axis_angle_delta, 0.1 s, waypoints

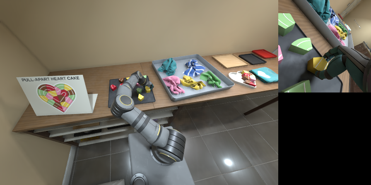R 536 -27 36, 0 0 -100, 12 -99 0, 38, tips 12 13 104, 18 64 105, 3 63 105. Base. Head -10 52. Camera 14 146 677, 61 -11 -79, -17 -98 0

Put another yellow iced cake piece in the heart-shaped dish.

position: 0.0 0.0 0.4; rotation: 0.16 -0.88 -0.45 0.4; gripper: 2.3; thumb: 0.0 0.6 -0.1; index: 0.0 -0.2 0.0; middle: 0.0 -0.2 0.0
base: 0.0 0.0 0.0
